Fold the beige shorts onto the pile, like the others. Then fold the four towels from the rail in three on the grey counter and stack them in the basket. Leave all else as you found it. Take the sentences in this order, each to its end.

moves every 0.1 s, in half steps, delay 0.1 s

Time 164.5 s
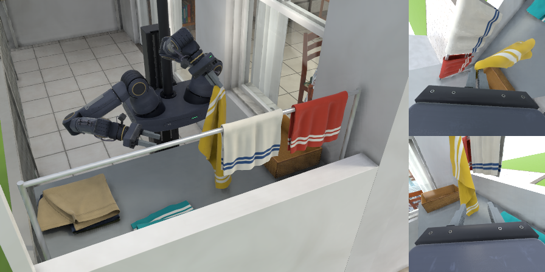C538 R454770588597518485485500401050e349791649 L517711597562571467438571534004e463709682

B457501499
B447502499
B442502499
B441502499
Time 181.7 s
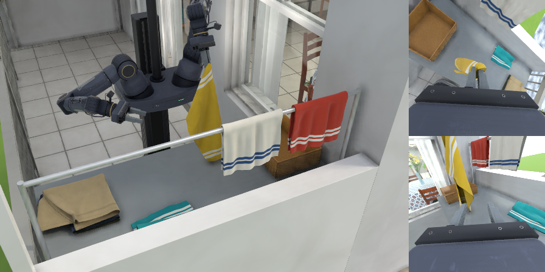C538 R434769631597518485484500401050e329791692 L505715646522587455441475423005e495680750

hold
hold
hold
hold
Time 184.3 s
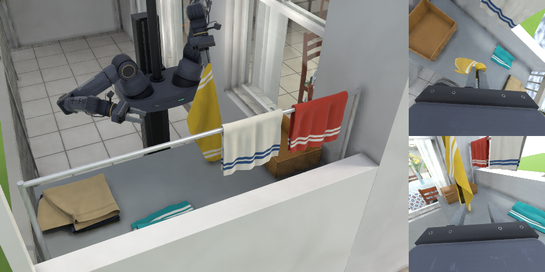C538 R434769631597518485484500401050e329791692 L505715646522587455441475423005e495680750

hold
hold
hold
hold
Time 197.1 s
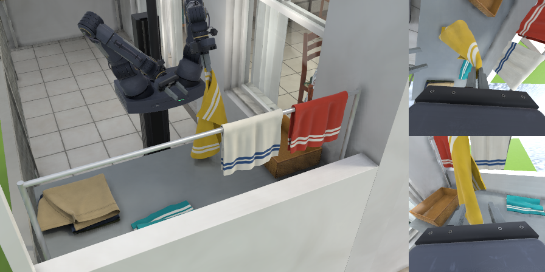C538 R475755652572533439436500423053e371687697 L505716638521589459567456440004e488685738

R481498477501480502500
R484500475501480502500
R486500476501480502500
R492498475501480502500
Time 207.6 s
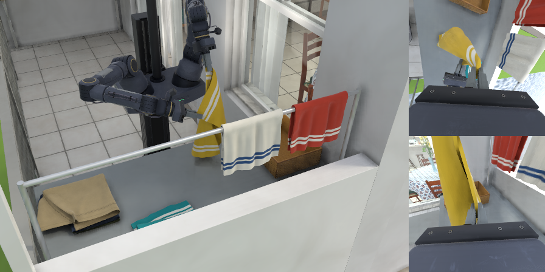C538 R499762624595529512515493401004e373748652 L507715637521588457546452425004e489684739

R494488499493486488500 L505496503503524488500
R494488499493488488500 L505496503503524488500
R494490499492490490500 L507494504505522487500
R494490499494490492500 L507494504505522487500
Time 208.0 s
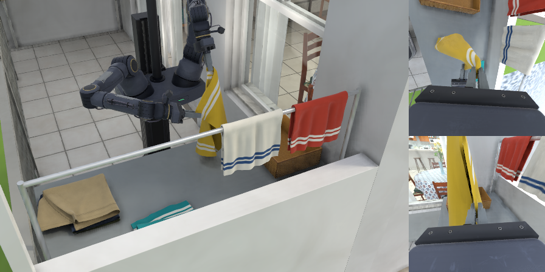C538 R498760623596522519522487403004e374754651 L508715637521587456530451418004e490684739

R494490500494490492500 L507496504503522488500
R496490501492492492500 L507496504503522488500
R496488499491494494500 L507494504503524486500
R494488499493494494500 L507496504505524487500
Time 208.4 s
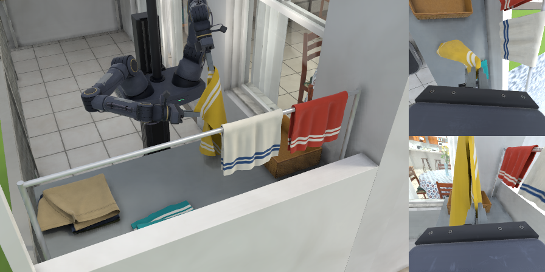C538 R496758622595518524528479406004e375759650 L509714637522587455509453412004e492683740

R496488501493496494500 L507496504505522489500
R496490499493498494500 L507496504505522489500
R496490501493498496500 L505494503503522486500
R496488501493500496500 L507496504503522486500
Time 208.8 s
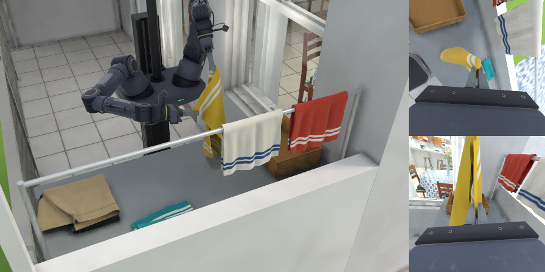C538 R495756621595515526529474408004e375760650 L511713637522586455490456411004e493683740

R496488499493500496500 L507496504503522486500
R496488499492502498500 L509496504505522487500
R496488501492502500500 L507494504505522487500
R496486501492502500500 L507494504503522486500
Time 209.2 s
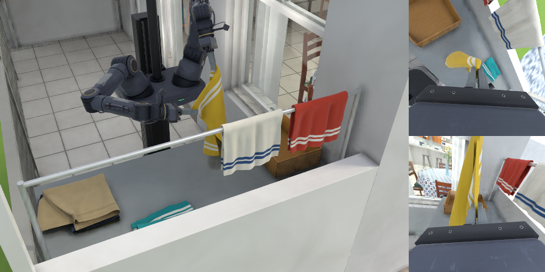C538 R494753621596515524528468409004e374759651 L512713637523586455471462412004e494683740

R496488501491502502500 L509494506503522488500
R496486501489504503500e496490501 L509496506505522487500
R496486501489504503500 L509496504505522487500e505502497
R496486501488504505500 L507496504503522486500e505506497
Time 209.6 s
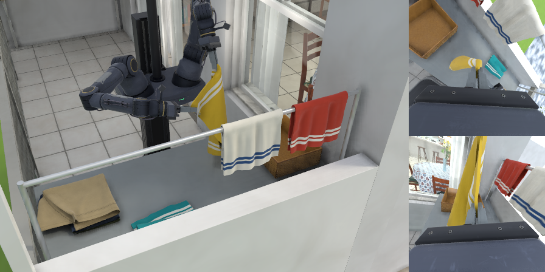C538 R493751620596518521526462411004e373756651 L514712638524585454454468417004e495683741

R496486499488506507500 L509496504503522486500
R496484501488506507500 L509494504503522486500
R495486503488506507500 L509496504505522487500
R496484501488508507500 L509496504505522487500
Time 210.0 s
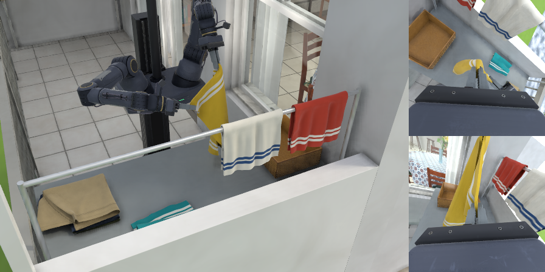C538 R492748620596525514525455414004e371750652 L516712638524585453438476425004e497683742

R496486499487510509500 L509496504503522488500
R496484501487510511500 L509496506503522488500
R496482501487510511500 L509496506503522486500
R498484501485512511500 L509496506503522486500
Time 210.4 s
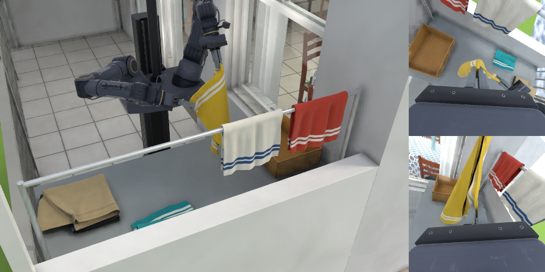C538 R491745619594533505522449417004e369740655 L518711638524584451425485436004e498683743

R498484501487512511500 L509496504505520487500
R497488503492508508500 L505496503502512492500
L501498502500504498500
hold
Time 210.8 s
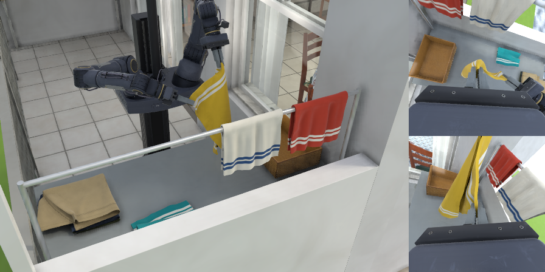C538 R491743619592538497520445419004e368733657 L519711639525584451418490443004e499683743

hold
hold
R500492502495504503500 L503498505501510494500
R498488501490506506500 L505498503503520488500
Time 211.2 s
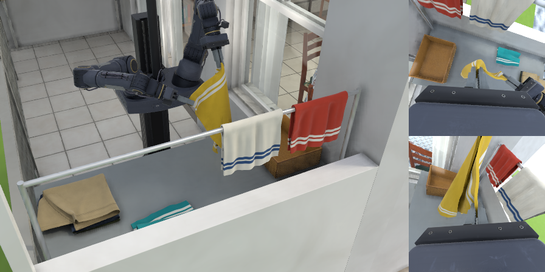C538 R491743619592538496520445419004e368733657 L519711638524584451418491444004e499683743

R498486501490506508500 L507496504503522486500
R496484499490506508500 L507496504504522485500
R496484499490508508500 L508496502504522485500
R496484499490508508500 L506496501503522486500
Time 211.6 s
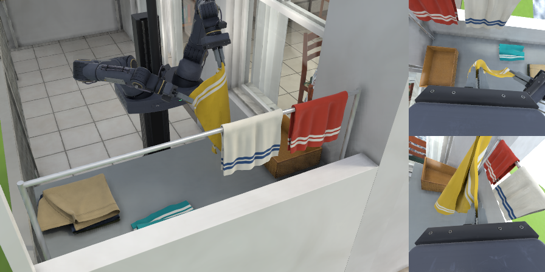C538 R490740618589543487519439423004e368724661 L520710638525583450408503460005e501683744

R498484501492506508500 L505496503503522486500
R498486501492506508500 L505498503503522486500
R498484500492508508500 L506498501504520485500
R496484499489508510500 L508498502504520485500
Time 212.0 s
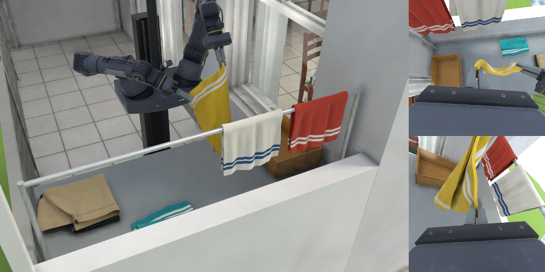C538 R489737618586548480519436426004e369716665 L522710638525582448404514475005e502683745

R496482499491508510500 L506498501506522485500
R496482501492508508500 L505496503505522487500
R496482499492508508500 L506496501504520485500
R496484499491506510500 L506498501504520485500
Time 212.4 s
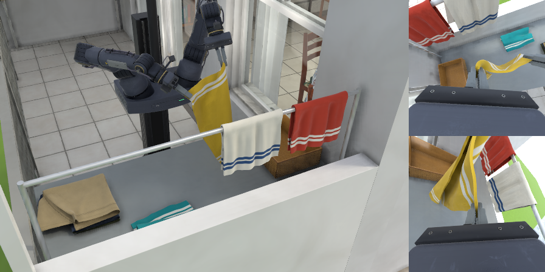C538 R488734617581551473519432429004e371710669 L523710638526581447403524489005e503683745

R496482499493506511500 L505498503504520485500
R498482501493508511500 L505498503504520485500
R496482501493508511500 L506496501504522485500
R496482499493508511500 L506496501504520485500
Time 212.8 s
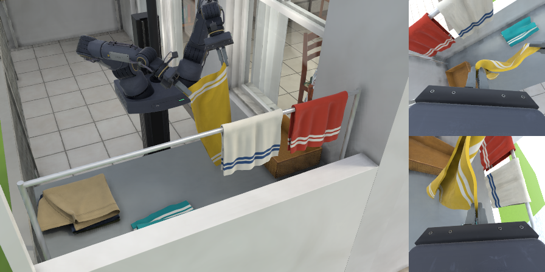C538 R488730617576556466521430431004e374704673 L524710638527580446406535505005e504683746

R496482499493508511500 L506498501504520485500
R496482501493508511500 L506498501504520485500
R496480501493508511500 L506498501504520485500
R496480499493508511500e517490506 L504498501504520485500
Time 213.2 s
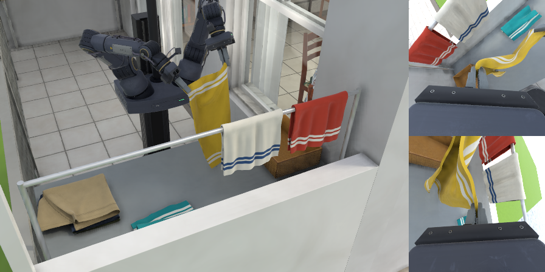C538 R487726616568560458522429434004e378698677 L525709638528578444414546522005e505683747

R496480499495508511500 L504498501504520485500
R496482499495508511500 L504498501504520483500
R496478499495508511500 L506498501504520483500
R496480501495508511500 L504498501502520484500
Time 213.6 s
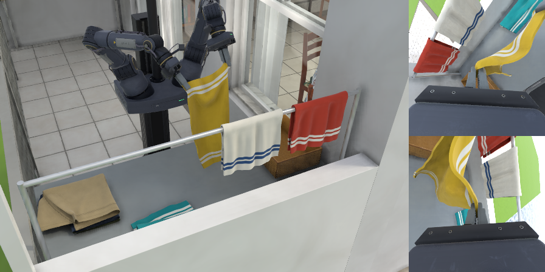C538 R486723615561564453524428435004e381696678 L526709637529577443423554534005e506683747

R496478499493508511500 L504498501503520482500
R496478499493508511500 L506498501504518483500
R496478499495510513500 L506498501504518485500
R496478499495510513500 L504498499503520482500
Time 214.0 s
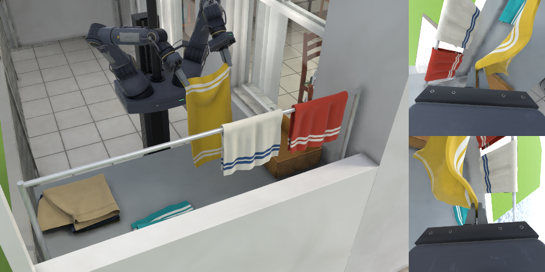C538 R485718614551567446527428436004e386694680 L528709637530575441438562548005e507683748

R496478499495508511500 L504498501503520482500
R494478499495508511500 L502498500504518483500
R496478499495510513500 L504498501504518483500
R496476499497510514500 L504500499503520482500
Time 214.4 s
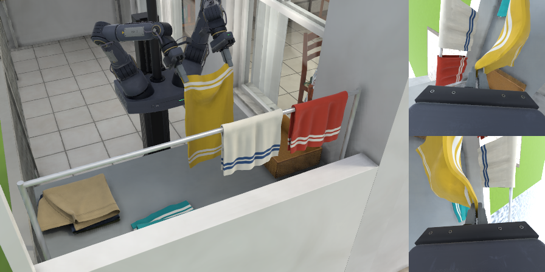C538 R484714613542569441529428437004e390693681 L528709636531573439452567556005e507682749

R496476501497510514500 L506500500503520482500
R496478501497508512500 L504498501503518482500
R498486501496504507500
hold
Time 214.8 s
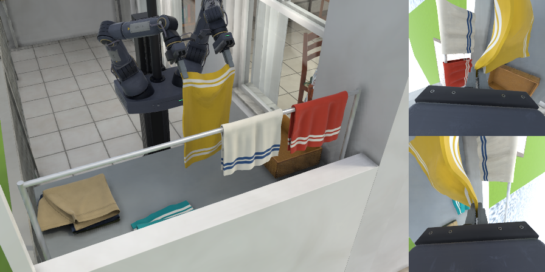C538 R484710613532571437531429437004e397692682 L530709636532570436469571563005e509682751

hold
hold
hold
hold
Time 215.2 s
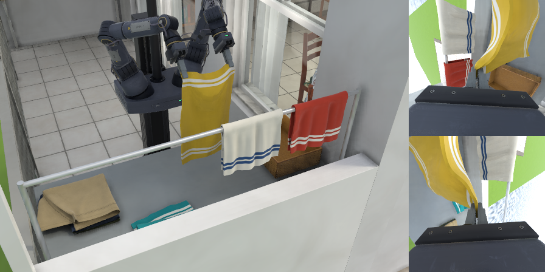C538 R484710613532570436532429437004e397692682 L529709636532570436469571563005e509682751

hold
R497498503 L500498502500502498500
hold
hold
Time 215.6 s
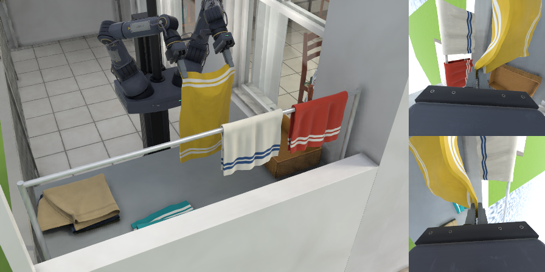C538 R483710613532570436531429437004e397692682 L529709636532570436469571564005e509682750

L499498504500500500500
hold
hold
hold
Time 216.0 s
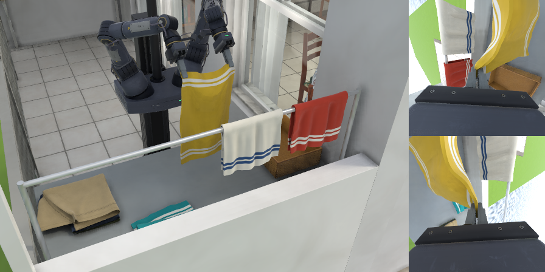C538 R483710613532570436531429437004e397692682 L529709636531571437469571564005e509682751

hold
B501500500
B508500500
R500498502 B521500500
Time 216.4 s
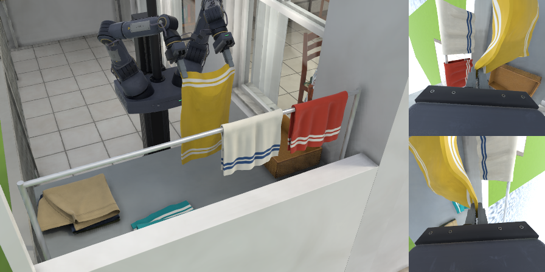C538 R483709612532570436531429437004e397692681 L530709635532570436469571563005e509682749

B535500499
L504504493 B546500499
B554500499
L500500500 B557501500
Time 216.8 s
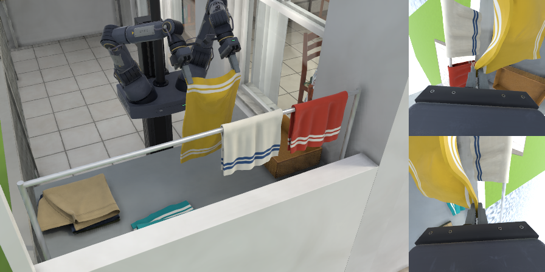C538 R492710595531570436531429437004e405692664 L538710617531571437469571564005e517682732

B557501500
B551500499
B545500499
B533500500
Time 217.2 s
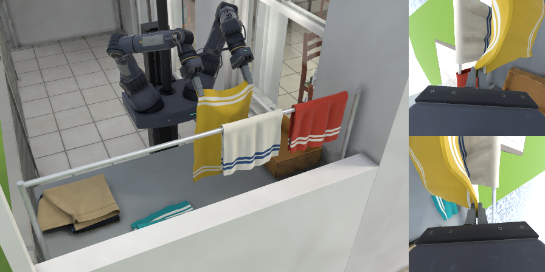C538 R501710577531570436531429437004e413692648 L547710599531571436469571564005e525682717

B519500500
hold
hold
hold
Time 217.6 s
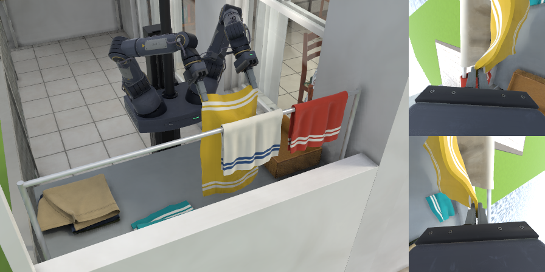C538 R504709571531570436531429437004e417691640 L550709593531571436469571564005e529682709

hold
hold
hold
hold
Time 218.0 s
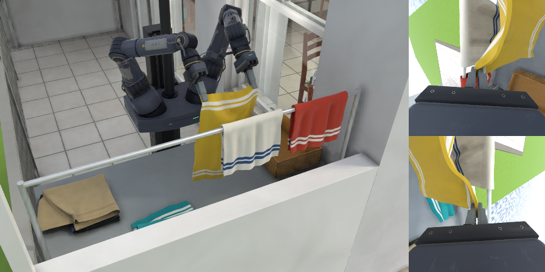C538 R504710570531570436531429437004e417692640 L550710593531571437469571564005e529682708

R499498504 L499498504
hold
hold
hold
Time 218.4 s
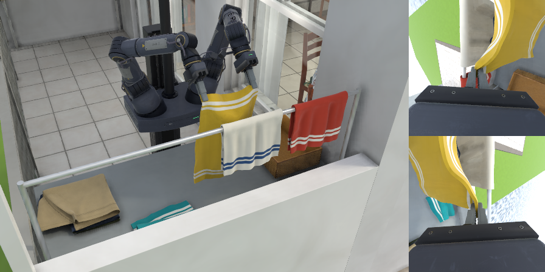C538 R504710570531570436531429437004e417692640 L550710593531571436469571564005e529682708

hold
hold
hold
hold
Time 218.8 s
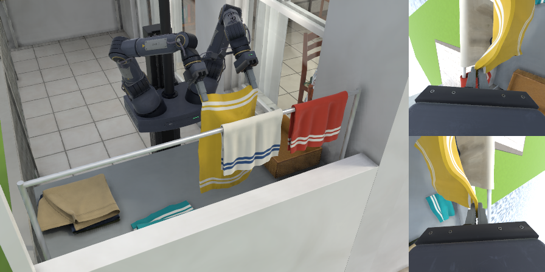C538 R504710571531570436531429437004e417692640 L550710593531571436469571564005e529682708

hold
hold
hold
hold
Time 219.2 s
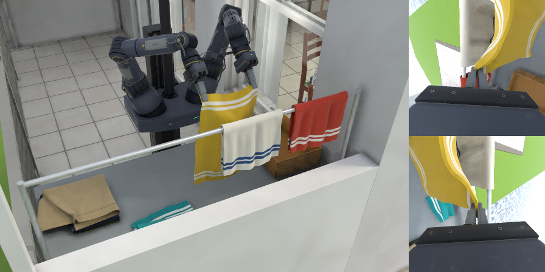C538 R504710571531570436531429437004e417692640 L550710593531571436469571564005e529682708

hold
hold
hold
hold
